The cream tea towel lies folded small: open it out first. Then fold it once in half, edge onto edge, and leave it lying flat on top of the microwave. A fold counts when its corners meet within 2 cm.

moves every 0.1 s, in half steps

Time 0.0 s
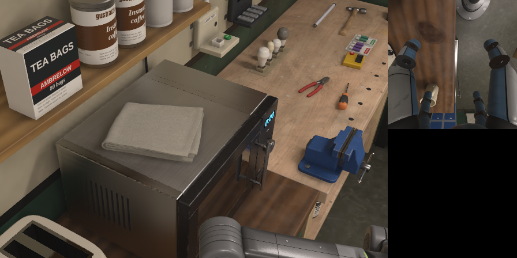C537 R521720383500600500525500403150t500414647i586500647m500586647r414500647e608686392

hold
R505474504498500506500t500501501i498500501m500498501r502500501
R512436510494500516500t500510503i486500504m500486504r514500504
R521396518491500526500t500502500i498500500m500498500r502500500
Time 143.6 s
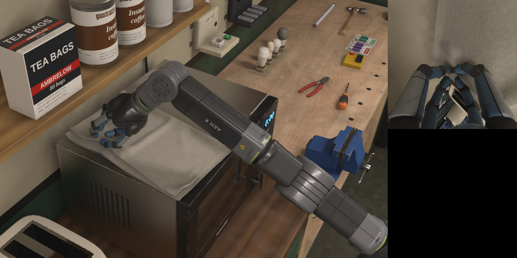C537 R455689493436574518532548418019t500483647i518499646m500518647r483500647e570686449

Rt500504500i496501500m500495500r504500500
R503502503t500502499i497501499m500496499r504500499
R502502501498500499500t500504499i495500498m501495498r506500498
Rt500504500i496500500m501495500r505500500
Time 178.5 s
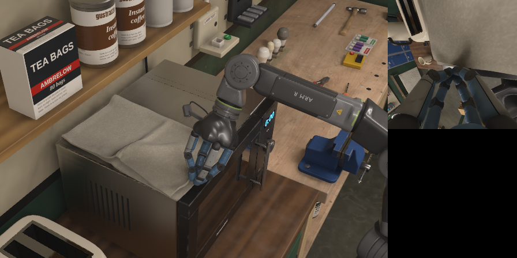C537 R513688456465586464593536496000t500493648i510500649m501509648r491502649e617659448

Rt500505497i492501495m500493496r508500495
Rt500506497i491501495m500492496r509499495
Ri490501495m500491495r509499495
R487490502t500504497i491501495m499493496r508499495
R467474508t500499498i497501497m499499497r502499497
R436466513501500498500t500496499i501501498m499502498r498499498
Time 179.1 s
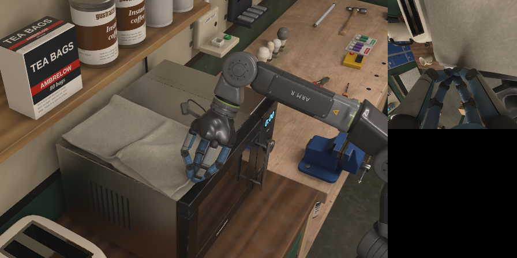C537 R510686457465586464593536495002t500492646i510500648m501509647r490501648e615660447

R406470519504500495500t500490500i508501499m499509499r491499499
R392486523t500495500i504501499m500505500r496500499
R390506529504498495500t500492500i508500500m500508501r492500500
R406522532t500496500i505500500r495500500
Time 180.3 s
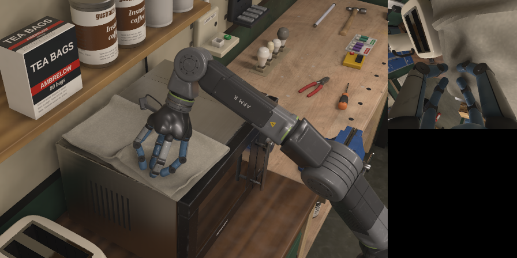C537 R489689463467588466594534497030t500477646i523500647m501523646r477500647e582674449

R526500485m499500500
R523500486
R516500490
hold
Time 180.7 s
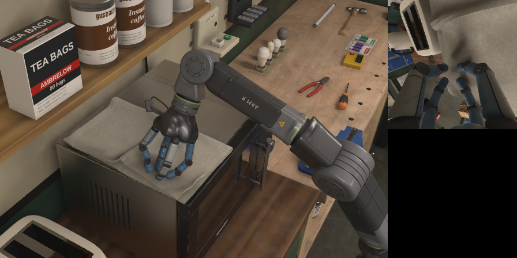C537 R492689461467588466594534497030t500477646i523499647m500523646r477500647e587671446

hold
hold
hold
R500480500t500495500i505501500m500505500r495500500
R497460503t500497500i503501500m500503500r497500500
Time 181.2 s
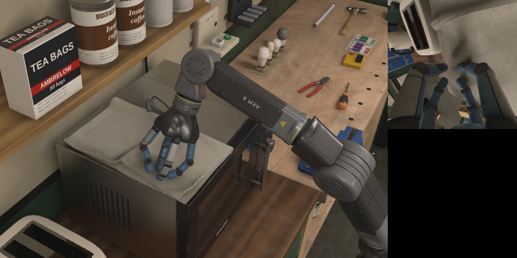C537 R492688461467588466594534497034t500475646i525500647m500525646r475500646e587671445

R488454508496504505500t500493500i507500500m500507500r493500500
R477462514492506509500t500497500i503500500m500503500r497500500
R470474519490508512500t500494500i507500500m500507500r493500500
R465480522488508514500t500498500i503500500m500503500r497500500
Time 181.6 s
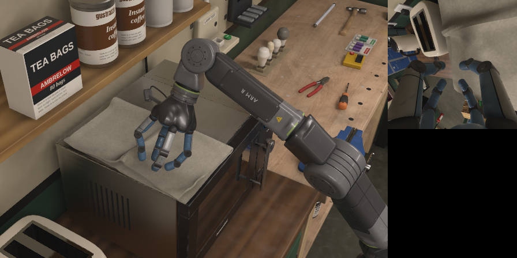C537 R489682463463586464593537493046t500469646i531500647m500531646r469500647e584673449

R465482525488510514500t500494500i507500500m500507500r493500500
R462484525487510515500t500497500i503500500m500503500r497500500
R462484525487510515500t500493500i506500500m500507500r493500500
R462484525487510515500t500497500i503500500m500503500r497500500
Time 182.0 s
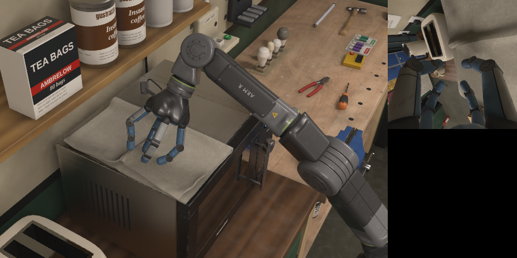C537 R483679466455580461589543486058t500463646i536500647m500537646r463500647e582675454

R462486525487510515500t500494500i507500500m500506500r494500500
R463486524487508515500t500498500i503500500m500503500r497500500
R463490524487508515500t500493500i507500500m500507500r493500500
R463496524488508514500t500498500i502500500m500503500r497500500
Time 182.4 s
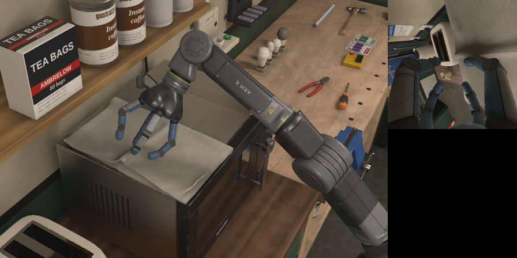C537 R478677470448574458585549479069t500457646i542500647m500542646r458500647e580677457

R463500524488510514500t500493500i507500500m500507500r493500500
R465502522488510514500t500498500i503500500m500503500r497500500
R465502522488510514500t500493500i508500500m500507500r493500500
R466502524488510514500t500498500i503500500m500503500r497500500
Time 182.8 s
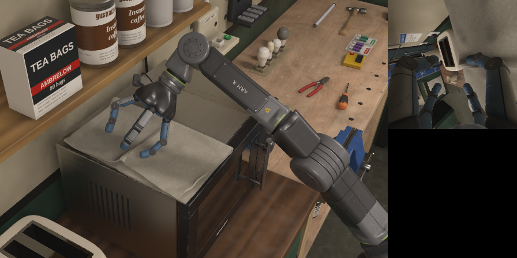C537 R472677473441568456580553472080t500452646i548500647m500548646r452500647e579678459

R466504524490508512500t500493500i507500500m500507500r493500500
R468506522490508512500t500493500i506500500m500507500r493500500
R474520515495506506500
R483532507499504502500i503500500
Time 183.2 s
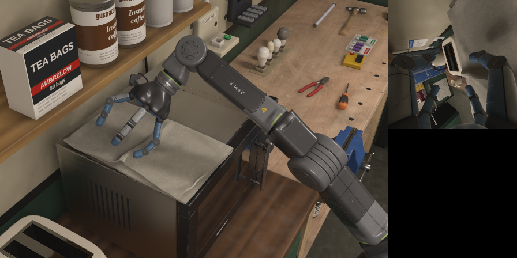C537 R468679476436563456577555467094t500445646i554500647m500555646r445500647e578679460

R492538501503502497500
R496534499
R498524499
hold
